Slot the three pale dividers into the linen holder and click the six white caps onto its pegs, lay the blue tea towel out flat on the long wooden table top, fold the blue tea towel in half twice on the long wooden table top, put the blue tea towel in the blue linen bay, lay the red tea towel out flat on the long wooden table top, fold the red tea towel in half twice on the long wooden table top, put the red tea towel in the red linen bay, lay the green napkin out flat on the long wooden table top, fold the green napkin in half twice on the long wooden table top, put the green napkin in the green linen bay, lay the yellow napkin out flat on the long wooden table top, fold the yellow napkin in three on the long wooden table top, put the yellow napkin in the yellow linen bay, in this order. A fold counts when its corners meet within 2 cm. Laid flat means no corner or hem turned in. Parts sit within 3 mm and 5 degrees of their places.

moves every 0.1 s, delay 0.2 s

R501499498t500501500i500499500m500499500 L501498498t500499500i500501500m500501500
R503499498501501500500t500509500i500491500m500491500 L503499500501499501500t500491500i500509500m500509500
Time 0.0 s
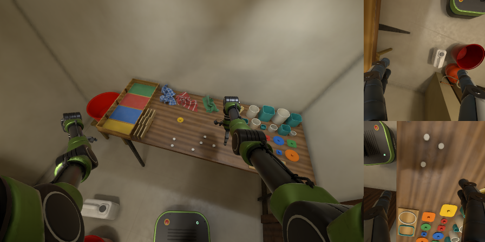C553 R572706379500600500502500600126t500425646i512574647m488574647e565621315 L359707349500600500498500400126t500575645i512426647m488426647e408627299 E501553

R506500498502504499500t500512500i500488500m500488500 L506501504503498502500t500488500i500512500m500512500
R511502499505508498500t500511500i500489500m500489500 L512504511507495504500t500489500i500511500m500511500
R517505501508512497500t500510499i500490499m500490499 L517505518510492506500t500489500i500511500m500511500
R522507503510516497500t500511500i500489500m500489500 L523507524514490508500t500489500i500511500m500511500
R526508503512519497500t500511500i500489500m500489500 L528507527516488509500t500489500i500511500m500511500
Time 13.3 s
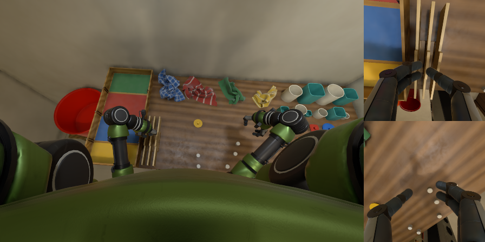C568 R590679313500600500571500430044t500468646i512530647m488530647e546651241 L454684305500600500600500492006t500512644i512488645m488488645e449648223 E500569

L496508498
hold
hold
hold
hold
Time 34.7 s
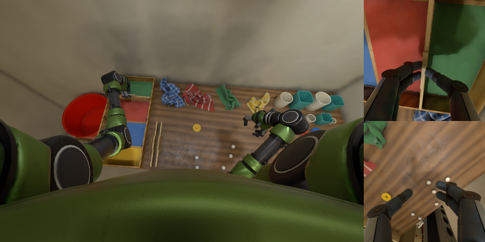C569 R594681309500600500571500429044t500468646i512530647m488530647e549652237 L414714381500600493508507599001t500508643i512490646m488490646e437644285 E500569

L500506498
L500504498
hold
hold
hold
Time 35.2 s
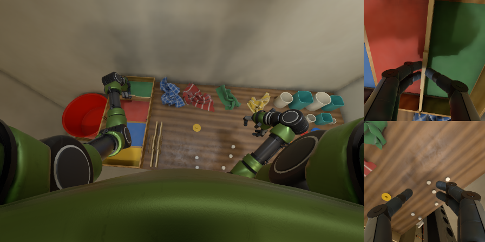C569 R594681309500600500571500429044t500468646i512530647m488530647e549652237 L414716381500600493508507599001t500508643i512490646m488490646e437644286 E500569

Lt500489495i500510496m500510496
Lt500499500i500501500m500501500
Lt500501500i500499500m500499500
Lt500502500i500497500m500497500
Lt500503500i500496500m500496500
Lt500509500i500491500m500491500
Lt500513501i500490500m500490500
hold
L500499499t500506501
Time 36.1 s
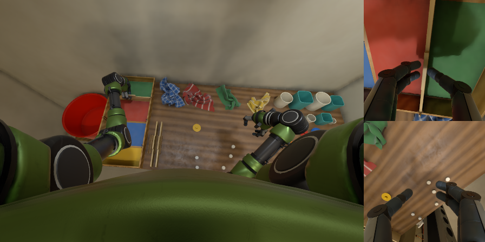C569 R594681309500600500571500429044t500468646i512530647m488530647e549652237 L414717381500600492508508599016t500516644i512483646m488483646e437644286 E500569

hold
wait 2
L500496500t500496500i500504500m500504500
L500491500
L501483499t500496500m500504500
L502476497500501500500i500501500m500501500
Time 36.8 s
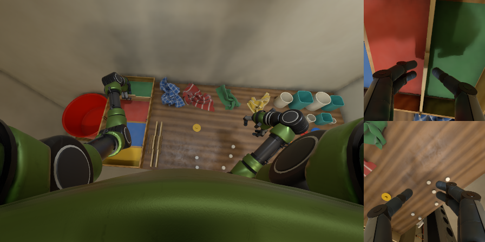C569 R594681309500600500571500429044t500468646i512530647m488530647e549652237 L414716381500600492508508599027t500523645i512479646m488479646e437644286 E500569

L505473490500504500500t500493498i500505499m500505499
L508474483501508500500t500498500i500501500m500501500
L514480472501513500500t500494498i500505499m500505499
L519485463502517499500t500503502i500499501m500499501
L523489457502520499500t500503501
